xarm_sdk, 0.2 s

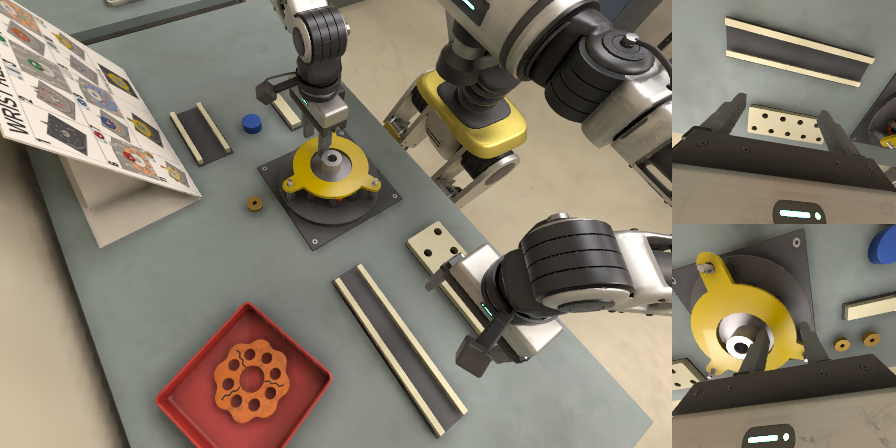R 352 5 79, 0 0 -100, 11 -99 0, 43. L 324 400 132, 0 0 -100, 12 -99 0, 99. Base. Camera 547 384 566, -27 -37 -89, -89 45 8
right.set_servo_cartesian([351.9, 4.6, 79.2, 180.0, 0.2, 6.5])
right.set_gripper_position(333)
left.set_servo_cartesian([324.0, 400.2, 131.8, -179.9, 0.1, 6.6])
left.set_gripper_position(768)
base.move(0.0, 0.0, 0.0)

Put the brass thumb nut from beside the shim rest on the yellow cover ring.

right.set_servo_cartesian([344.3, -13.5, 104.6, 180.0, 0.1, 11.1])
left.set_servo_cartesian([324.1, 400.1, 132.0, -179.9, 0.0, 6.6])
base.move(-0.1, 0.0, 0.0)
